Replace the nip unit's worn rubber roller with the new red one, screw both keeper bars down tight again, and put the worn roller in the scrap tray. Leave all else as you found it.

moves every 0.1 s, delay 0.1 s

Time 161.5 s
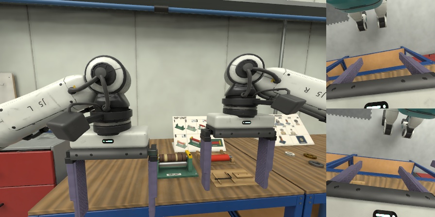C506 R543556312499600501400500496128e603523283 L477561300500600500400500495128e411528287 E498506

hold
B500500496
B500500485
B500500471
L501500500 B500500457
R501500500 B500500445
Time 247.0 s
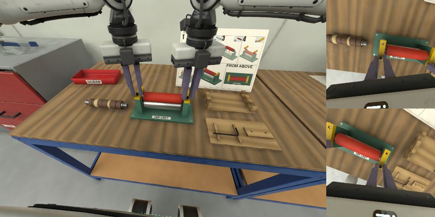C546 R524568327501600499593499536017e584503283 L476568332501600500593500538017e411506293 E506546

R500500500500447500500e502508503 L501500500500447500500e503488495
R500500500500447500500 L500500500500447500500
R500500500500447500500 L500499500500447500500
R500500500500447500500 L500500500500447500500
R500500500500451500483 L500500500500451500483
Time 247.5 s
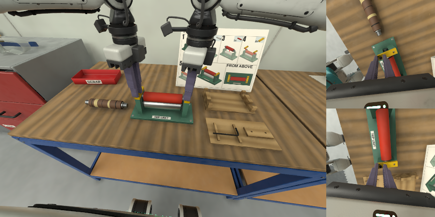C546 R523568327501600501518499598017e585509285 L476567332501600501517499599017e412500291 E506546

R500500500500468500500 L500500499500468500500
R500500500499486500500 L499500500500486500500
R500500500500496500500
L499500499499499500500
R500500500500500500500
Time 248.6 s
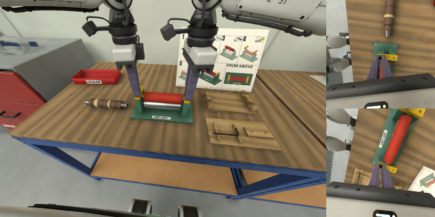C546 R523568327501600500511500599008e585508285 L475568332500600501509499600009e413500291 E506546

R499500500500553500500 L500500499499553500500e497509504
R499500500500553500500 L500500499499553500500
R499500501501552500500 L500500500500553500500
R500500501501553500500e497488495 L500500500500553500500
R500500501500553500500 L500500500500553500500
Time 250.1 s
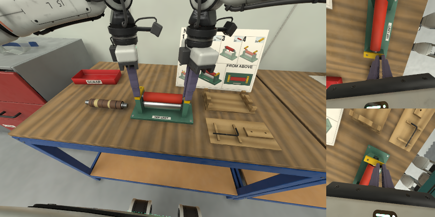C546 R523568326498600499499499400008e578491276 L476568332499600500500500400009e411514297 E506546

R501500500500533499508 L502501499499532500508
R501500500500510499500 L502501499500511499500
R502500500500481500500 L501501499500482499500
R500500499500458500500 L499500500500458500500
R500500499500449500500e506510506 L500500501500448500500
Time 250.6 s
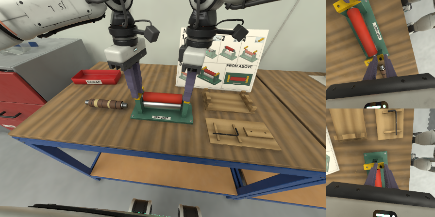C546 R523568326498600500481500402016e579491277 L476568331500600500482500402017e410515297 E506546

R500500500500447500500 L500500500500447500500e501491497
R500500500500447500500 L499500500500447500500
R500500500500447500500 L500500500500447500500
R500500500500447500500 L500500500500447499500
R500500500500447500500 L500499500500447500500e500490496
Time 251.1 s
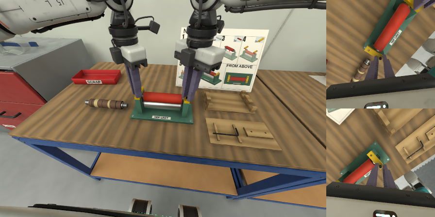C546 R523568326499600498574499432016e582498280 L476568332500600499574500433017e410511296 E506546

R500500500500447500500 L500499500500447500500
R500500500500447500500 L500500500500448500500
R500501500500448500500 L500500500500448500500
R500500500500448500500e503508503 L500500500500447500500e502489495
R500500500500447500500 L500500500500447500500
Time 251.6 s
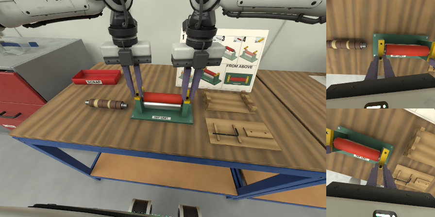C546 R523568327501600498596499527016e584504283 L476568332501600500596499528017e411506293 E506546

R499500500500447500500 L500500499500447500500
R500500500500447500500 L500500500500447500500
R501500500500447500500 L500500500500447500500
R500500500500447500500e502507502 L500500500500447500500
R499501500500451500483 L500500500500451500483
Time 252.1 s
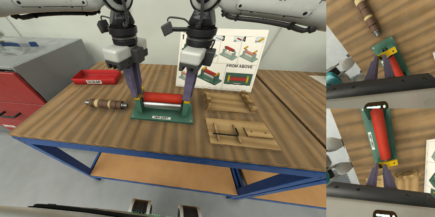C546 R523568327502600500528499596016e585509285 L475568332500600501526499596017e412501291 E506546

R500500500500468500500 L500500500500468500500e504491496
R500500500500486500500 L500500501500486500500
R500500500500496500500
hold
L500500499500500500500
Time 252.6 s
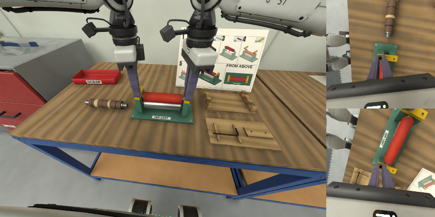C546 R522568327501600501487499599009e585510286 L475568332500600501486499599009e413498290 E506546

hold
hold
hold
R499500500500522500500 L500500499499523500500
R500500500500545500500 L500499499499545500500
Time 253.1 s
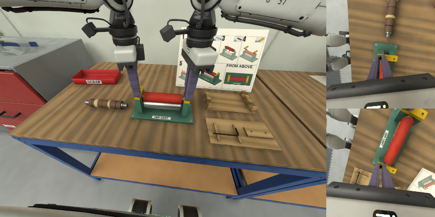C546 R523568327502600501492499600008e585510285 L475568332500600501491499600009e413499290 E506546

R500500500500552500500 L500499499500552500500
R500500500500553501500e499489495 L500499500500553500500
R500500500500553500500 L500499499500553500500
R500500500500553500500 L500500499500553500500
R500500500501553500500 L500500499500553500500e498507503
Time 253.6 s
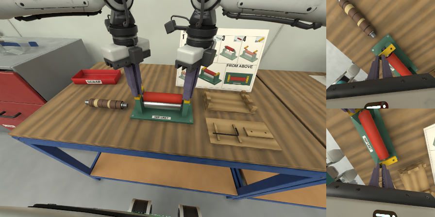C546 R523568327501600499580500561008e584504283 L476568332500600500579500562009e411505293 E506546

R500500500501553500500 L500500499499553500500
R500500500500552500500 L500500499499553500500
R501500501500552500500 L500499500499553500500
R501500501500553499500e494488495 L500500500500553500500
R501500501500553499500 L500500500500553499500
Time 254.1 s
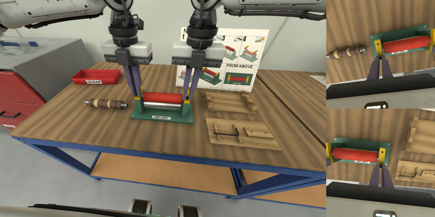C546 R523568326499600498594500465008e582499281 L476568332500600500594500465009e411510295 E506546

R501500500500553499500 L500500500500553499500
R501500500500553500500 L501500500500553500500e500505502
R501500500500553500500 L501500500500552500500
R501500500500553499500e490486492 L501499499500552500500
R501500500500553499500 L501499499500553500500
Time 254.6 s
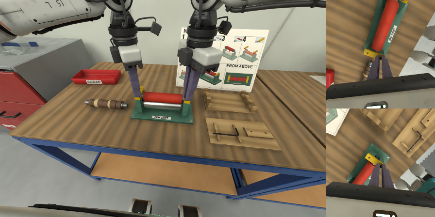C546 R523568326498600499519499402008e579492277 L476568332500600500520500402009e410514297 E506546

R501500500500549499515 L500499499499550500515
R501500500500532500508 L501499499499533500508
R501500500500510500500 L501499499500511500500
R501500500500482499500 L501499499500482500500
R501500500500458499500 L500500500500458500500e500491497
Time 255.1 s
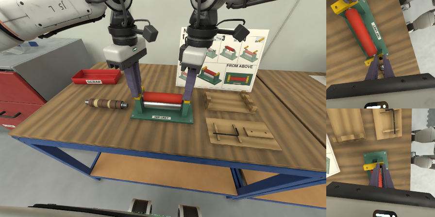C546 R523568326498600500465499406020e577490276 L476568331500600500466500406017e410516298 E506546

R500500500500448500500 L500501500500448500500
R500500500500447500500 L500500500500447500500
R500501500500447500500 L499500500500447500500
R500500500500447500500 L499501501500447500500
R500500500500447500500e505509505 L500501500500447500500e500491496
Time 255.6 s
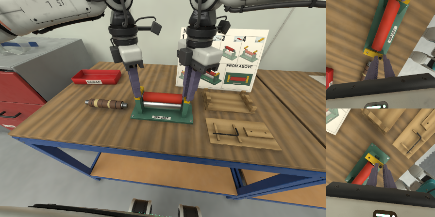C546 R524568326499600499558499419016e582497280 L476568332500600500559500419017e410512296 E506546

R500500500500447500500 L501500499500447500500
R500500500500447500500 L501499500500447500500
R499500500500448500500 L500500500500447500500
R500500500500448500500 L500500500501447500500
R500500500500447500500 L500500500500448500500e501490495
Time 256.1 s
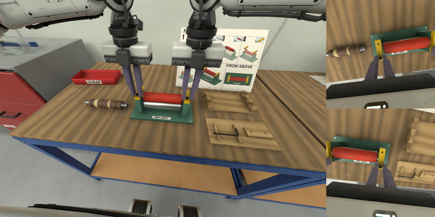C546 R523568327501600499600499507016e584503283 L476568332500600500600500508017e411507294 E506546

R500501500500447500500 L500500500500448500500
R500501500500447500500e502507503 L501500501500447500500
R500500500500447500500 L500500500500447500500
R500500500500447500500 L500500500500447500500
R500500500500447500500 L500500500500447500500
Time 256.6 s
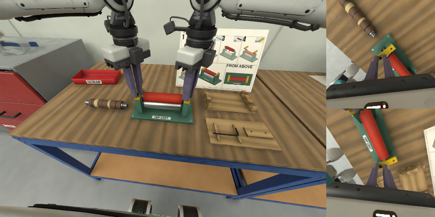C546 R523568327502600500546499589016e585508285 L476568332500600500546500589017e412502292 E506546

R500500500500451500483 L500500500500450500483
R500500500499468500500 L500499499500468500500
R500500500499486500500 L500500499500486500500e502494497
R499500500500496500500 L500500500
hold
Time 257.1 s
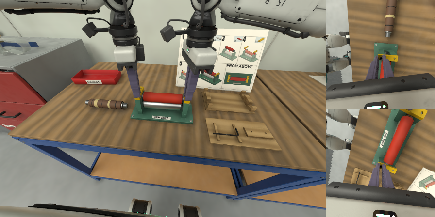C546 R523568327501600500487500599009e585511286 L475568332500600501486499599009e413498290 E506546

hold
hold
hold
R500500500500522500500 L500500499500523500500
R500500500500545500500e499490496 L500500499500545500500
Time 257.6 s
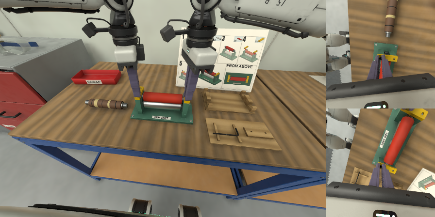C546 R523568327502600501492500600008e585510286 L475568332500600501490499600009e413499290 E506546

R500500500500552500500 L500500499499553500500
R500500500501553500500 L500500499500554500500
R500500500501553500500 L500500500500553500500
R500500501500553500500 L500500500500553500500
R500500501500553500500e496488495 L500500500499553500500
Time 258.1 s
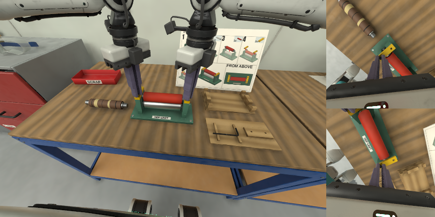C546 R523568327501600499579499561008e584505284 L476568332500600500579500562009e411506293 E506546

R500500501500553500500 L500500500499553500500
R500500501501553500500 L500500500500553500500e498506502
R500501501501553499500 L500500499500553499500
R501501501500553499500 L501500499500553499500
R501501500500552500500 L501500499500553500500
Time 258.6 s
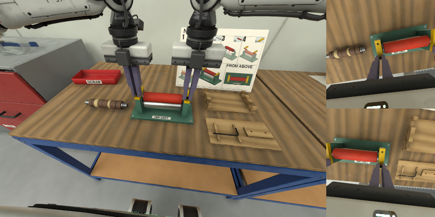C546 R523568326500600498593499464008e582499281 L476568332500600500594500465009e410510295 E506546

R501501501500552500500 L501500499499553500500
R501501501500553499500 L501500499499553500500e500506502
R501500501500553499500e491485492 L501500499500553500500
R501500500500553499500 L501500499500553500500
R501500500500553499500 L501500499499553500500
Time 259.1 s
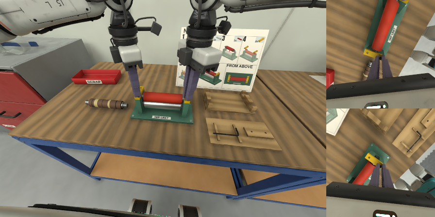C546 R523568326498600499519499402008e579492277 L476568332499600500520500402009e410514297 E506546

R502500500500550499515 L501500499499549500514
R502500500500532500509 L501500499499533500508
R501500500500510500500 L501500499499511500500
R501501500500482499500 L501500499499482500500
R500501499500458499500 L500500500500458500500
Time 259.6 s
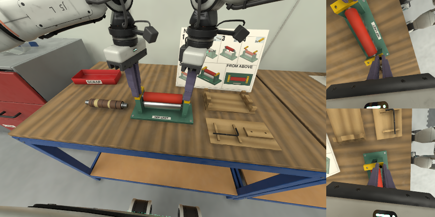C546 R523568326498600500465499406017e577490276 L476568331499600500466499406017e411516298 E506546

R500500500500448500500 L500500500500448500500e499491496
R500500500500447500500 L500500500500447500500
R500500500500447500500 L500500500500447500500
R500500500500447500500 L500500500500447500500
R500500500500447500500 L500500500500447500500
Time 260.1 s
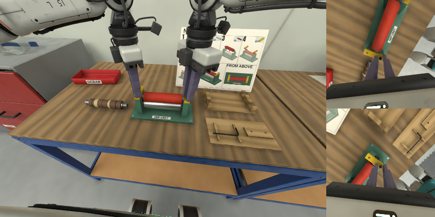C546 R523568326499600498559499419017e582497280 L476568332500600499559499419017e411512296 E506546

R500500500500447500500e504508504 L500500500500447500500e500490496
R500500500500448500500 L500500500500447500500
R500500500500448500500 L501499499501447500500
R500500500500447500500 L500500500500447500500
R500500500500447500500 L500500500500447500500
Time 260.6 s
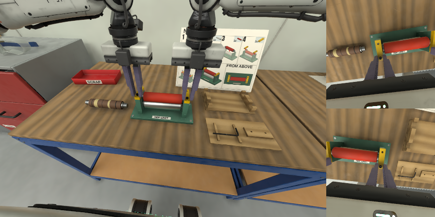C546 R524568327501600499600499507017e584503283 L476568332501600500600499508017e411507294 E506546

R500500500500447500500 L500500500500447500500e502489495
R500501500500447500500 L500500500500448500500
R500501500500447500500e502507503 L500500500500448500500
R500500500500447500500 L500501500500447500500
R500500500500447500500 L500500499500447500500
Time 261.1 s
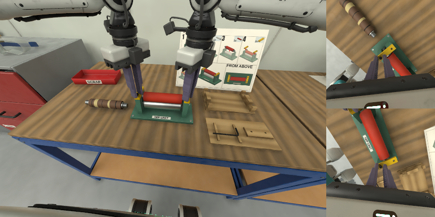C546 R523568327502600500546499589017e585508285 L476568332501600500546499589017e412502292 E506546

R500500500500451500483 L500500500500450500483
R500500500499468500500 L500500500500467500500
R500500500500486500500 L500500500500486500500
R500500500500496500500
hold
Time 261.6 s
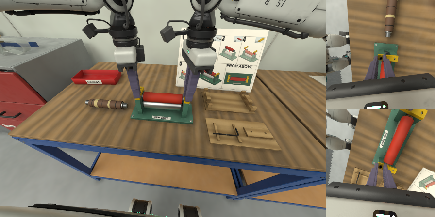C546 R523568327501600501487499599012e586511286 L475569332500600501486499599009e412499290 E506546

hold
hold
hold
R500500500500522500500 L500500499499523500500
R499500500500545500500 L500499499499545500500
R499500500500552500500e498489496 L500499499499553500500e498508504
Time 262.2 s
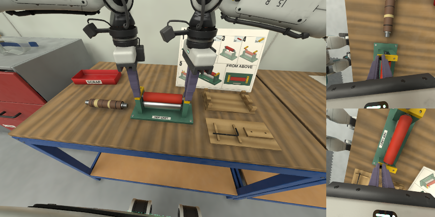C546 R523568327501600500511499599009e585510286 L475569332500600501509499600009e412502292 E506546

R499500500500553500500 L500499499500554500500
R499500500500553500500 L500499499500553500500
R500500500501553500500 L500500499500553500500
R500500500501553500500 L501500499500554500500
R500500501500553500500e496488495 L501500499499553500500
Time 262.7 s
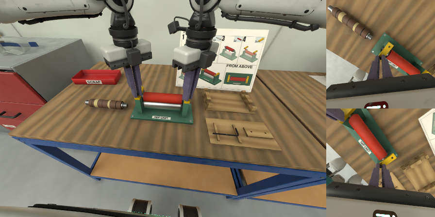C546 R523569327501600499590499543009e584505283 L476569332500600501590500544009e411507294 E506546

R500500501500552500500 L501499499499553500500
R500500501501552500500 L501499499499553499500e498507502
R500500501501553500500 L501499499500553499500
R500500501500553500500 L501499500500553500500
R500500500500553499500 L501499500499553500500
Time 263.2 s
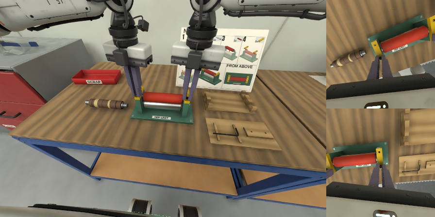C546 R523568326499600498584500446009e582499281 L476569332500600500585500447009e411511296 E506546

R501500500500553499500 L501499499499553500500
R501500500500553500500e493486492 L501499499500553499500e499505501
R501500500500553500500 L501499499500553499500
R501500500500553499500 L501499499500553500500
R501500500500549499515 L501499499499549500514
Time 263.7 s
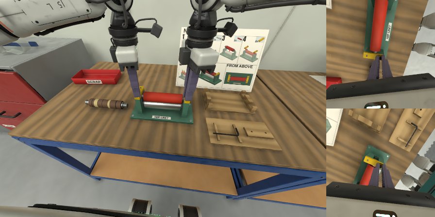C546 R523568326498600499498499400009e579492277 L476568332499600500500500400009e410515297 E506546

R501500500500532499508 L501499499499532500508
R501500500500510500500
R500500500500482500500 L500500500500482500500
R500500500500458500500 L500501500500458500500e499493497
R500500500500448500500 L500500500500448500500
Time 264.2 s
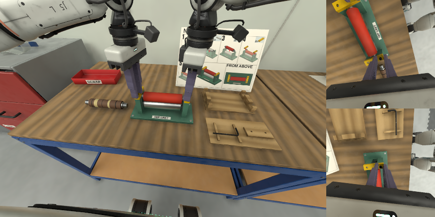C546 R523568326498600500481499402017e579492277 L476568331499600500482500402017e410515297 E506546

R500500499500447500500 L501500500500447500500
R500500499500447500500 L500500500500447500500
R500500500500447500500 L500500500500447499500
R500500500500447500500e504508505 L500500500500447499500e499491496
R500500500500448500500 L499500501500447500500
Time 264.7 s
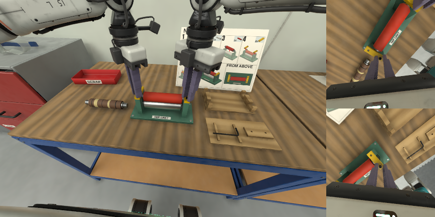C546 R523568326499600498574499432017e582498281 L476568332501600499574499433017e410511296 E506546

R500500500501448500500 L500500500500447501500
R500500500500447500500 L500500499500447500500
R500500499500447500500 L500500500500448500500
R500500500500447500500 L500499500500448500500e502489495
R500500500500447500500 L501499500500447500500
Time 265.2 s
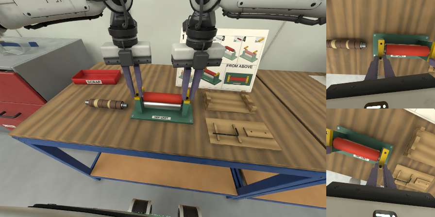C546 R524568327501600499596499527017e584505283 L476568332501600500596499528017e411507294 E506546

R500500500500447500500 L500499500500447500500
R500501500500447500500e502507503 L499500500500447500500
R500500501500448500500 L500500500500447500500
R499500500500448500500 L500500500500447500500
R500500500500450500483 L500501500500451500483
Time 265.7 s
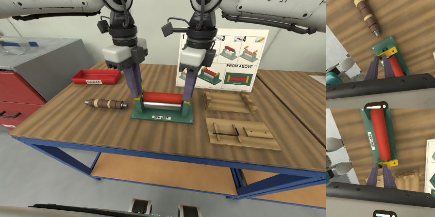C546 R523568327501600500528499596017e585510286 L475568332501600501527499596017e412501291 E506546

R500500500500467500500 L500500500500468500500
R500500501500486500500 L500500500500486500500
hold
L500500499499499500500
R500501500500500500500
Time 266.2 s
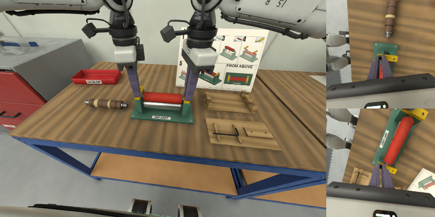C546 R523568327501600501487499599008e585511286 L475568332501600501486499599009e412500291 E506546

hold
hold
hold
R500501500500523500500 L500500499500523500500e500501501
R500500500500545500500 L500500499500546500500
R500500500500552500500e498489496 L500500499500553500500
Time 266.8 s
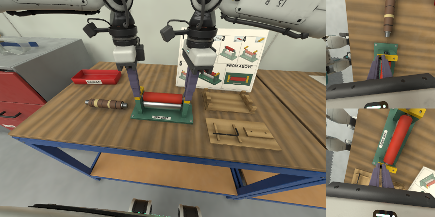C546 R523568327501600500511500599008e585510286 L475568332501600501509499600009e412501291 E506546

R500500500500553500500 L500500499500553500500
R500500500500553500500 L500501499500554500500
R500501500500553500500 L500501499500554500500
R500501500500553500500 L500501499500554500500
R500501500500553499500e496488495 L500501499499554500500e499507503
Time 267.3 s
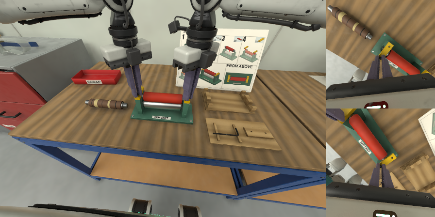C546 R523568327501600499590500543008e585505283 L476568332501600501589499545009e411507294 E506546

R500501500500553499500 L500501499499554500500
R500501500500552500500 L500500499500554500500
R501501500500552500500 L500500499500553500500
R501501500500553499500 L500500499499553500500
R501500500500553499500e494487493 L500500499499554500500
